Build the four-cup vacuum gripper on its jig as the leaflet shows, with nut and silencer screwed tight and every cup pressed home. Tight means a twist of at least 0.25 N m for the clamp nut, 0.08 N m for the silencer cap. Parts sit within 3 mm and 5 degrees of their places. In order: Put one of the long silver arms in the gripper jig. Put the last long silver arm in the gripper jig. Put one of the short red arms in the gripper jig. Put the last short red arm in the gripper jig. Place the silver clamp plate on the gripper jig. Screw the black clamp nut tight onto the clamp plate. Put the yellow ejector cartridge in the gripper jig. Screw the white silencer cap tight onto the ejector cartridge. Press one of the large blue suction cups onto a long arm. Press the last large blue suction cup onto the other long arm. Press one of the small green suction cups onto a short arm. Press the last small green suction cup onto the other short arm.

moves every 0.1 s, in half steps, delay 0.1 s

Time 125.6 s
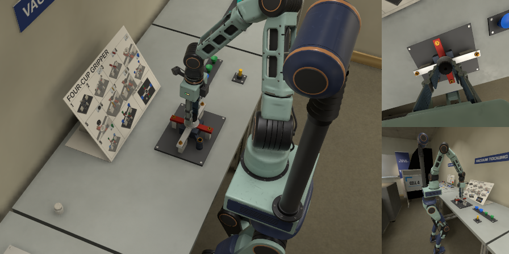C549 R513828547501600500545499589038e566692529

hold
R500506500500544500500
R500506500500590500500
R500506500500608500500
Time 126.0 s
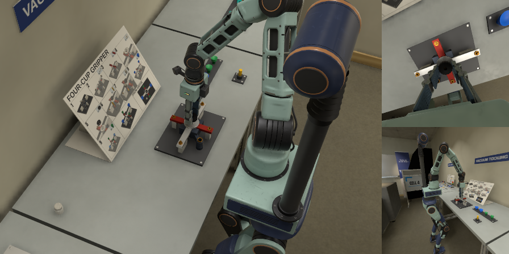C549 R513828547500600501563499577038e563690526

R500506500500608500500
R500506500500606500500
R500506500500608500500
R500506500500608500500
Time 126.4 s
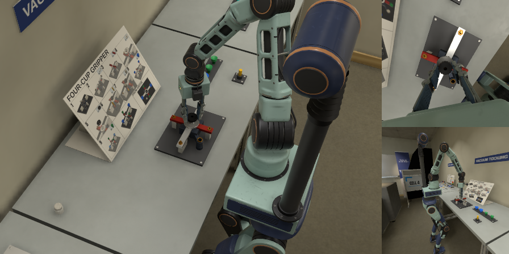C549 R513828547500600501600500508038e557688521

R501506502500608500500
R501506502500608500500
R501506502500608500500
R501506502500610500500
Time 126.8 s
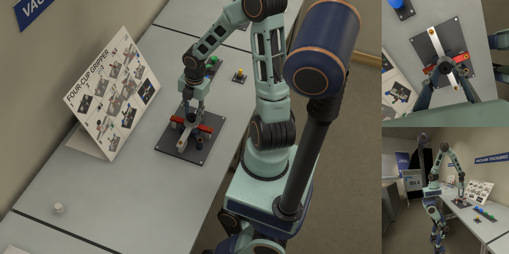C549 R513828547500600501575500434038e551686516

R501506502502608499500
R501506502502608499500
R501506502500608500500
R501506502501608502500
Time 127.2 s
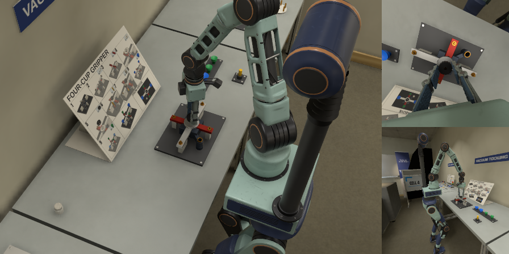C549 R513828547501600501504501400038e546685512

R503506503503608500500
R503504503502610499500
R504504502502608499500
R504504502503608500500
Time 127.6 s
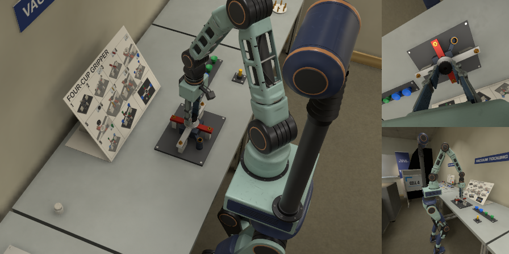C549 R513828546500600500431501428038e541685508

R504504502503610500500
R505504503502608499500e481502490
R505504503500608500500
R505504503500608500500
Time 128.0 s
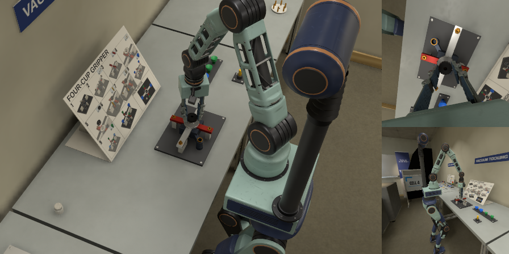C549 R512828546500600501400500499038e537685505

R505502503502610499500
R505502503502610499500
R505502503503610500500
R507502505503608500500
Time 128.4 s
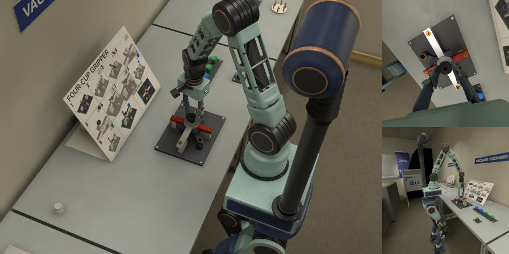C549 R512829546500600500439500579038e532686502

R507502505502608499500
R507502505503608500500
R507500505504608499500
R507500505503610497500
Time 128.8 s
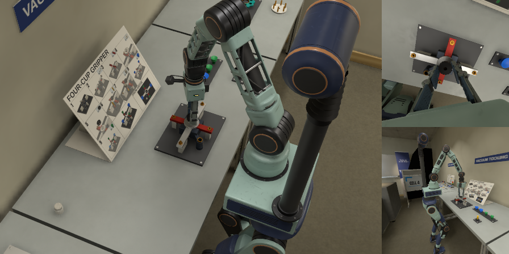C549 R512829546500600500514500599038e526687497

R508500506503602497500
R508500506504564499500
hold
hold
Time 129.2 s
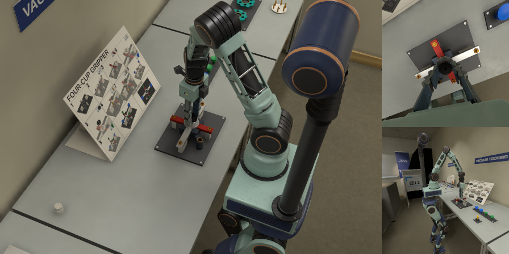C549 R512829546499600500558501582038e522688495

R504500502503500497514
R501500502502490499500
R500500500502454499500
R499500498502416499500
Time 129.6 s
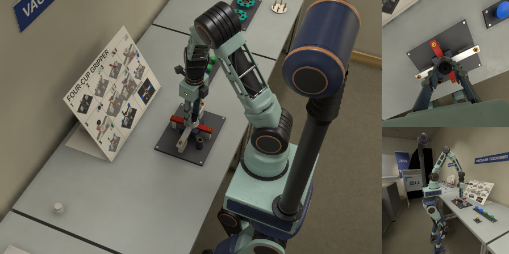C549 R512829546500600500545500589052e523688495

R500500500500398497500
R500500500499398498500
R500500500500396500500
R500500500500398500500
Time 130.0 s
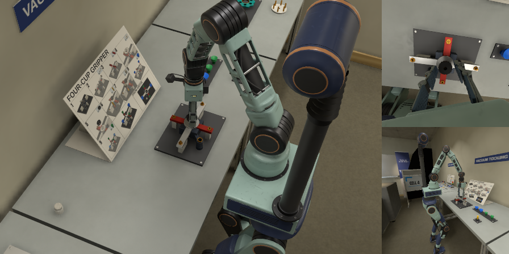C549 R512829546501600500479500598052e529686499

R500500500499398498500
R498500501499398498500
R498500501497398500500
R500498500497398500500
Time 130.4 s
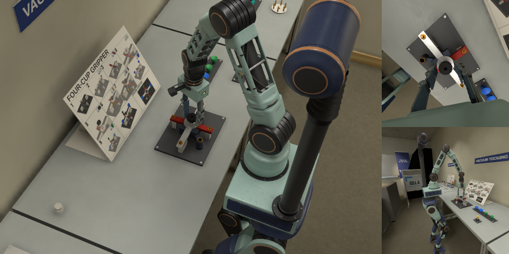C549 R512829546501600501416500555052e533686503

R500500500500398500500
R500500500500398500500
R502500499499396498500
R500500500499398498500
